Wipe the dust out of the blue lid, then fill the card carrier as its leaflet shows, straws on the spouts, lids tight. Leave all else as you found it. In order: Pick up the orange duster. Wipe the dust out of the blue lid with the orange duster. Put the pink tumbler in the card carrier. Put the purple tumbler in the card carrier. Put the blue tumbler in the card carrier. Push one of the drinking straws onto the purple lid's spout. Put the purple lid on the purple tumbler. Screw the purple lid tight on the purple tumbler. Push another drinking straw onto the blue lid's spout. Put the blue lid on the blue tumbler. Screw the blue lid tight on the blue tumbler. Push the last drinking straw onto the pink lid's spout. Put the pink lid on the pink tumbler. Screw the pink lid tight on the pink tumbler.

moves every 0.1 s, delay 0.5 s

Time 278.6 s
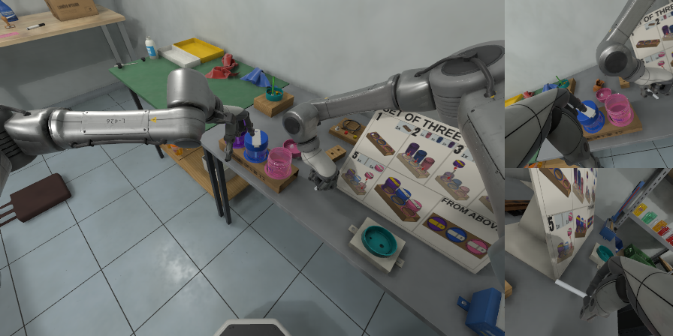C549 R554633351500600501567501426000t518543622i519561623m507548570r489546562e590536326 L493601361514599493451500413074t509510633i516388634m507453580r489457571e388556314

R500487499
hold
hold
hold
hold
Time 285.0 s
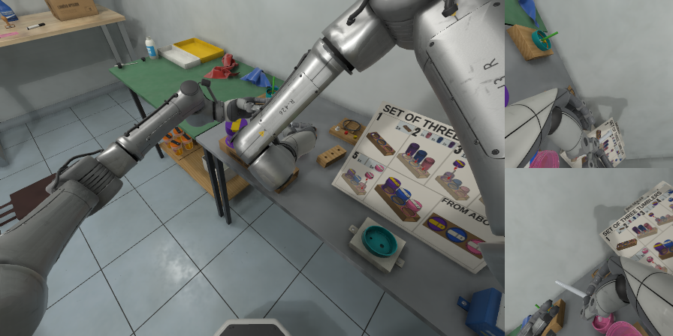C549 R529595374483534593598500518000t518543622i519561623m507548570r489546562e551508325 L517587386585481451448467421024t515470635i525430635m507429635r489456572e412589315

L508497494
L504498496
hold
hold
hold
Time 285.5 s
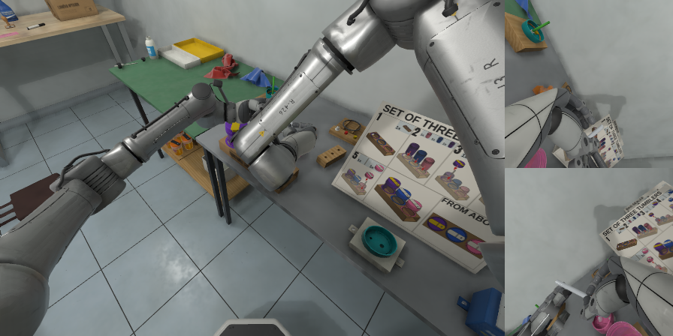C549 R529595375483534593598500518000t518543622i519561623m507548570r489546562e551508325 L525585381585481451448467421024t515470635i525430635m507429635r489456572e413589316

Lt501495499i500503500m500503500
Lt501493499i500504500m500504500
Lt501494500i500504500m500504500
Li500504500m500505500
Lt500497500i500504500m500504500
Lt501496500i500504500m500505500
Lt501495500i500505500m500505500
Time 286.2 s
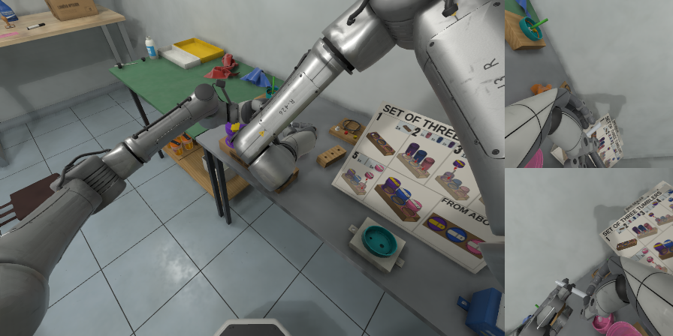C549 R529595375483534593598500518000t518543622i519561623m507548570r489546562e551508325 L526585381585481451448467421021t516468634i525431635m507430635r489457572e413589316

Li500505500m500505500
Lt500501500i500505500m500499500
Lt500496499i500501500m500502499r500500499
Lt501492497i499501499m500503498r500500497
Lt501491498
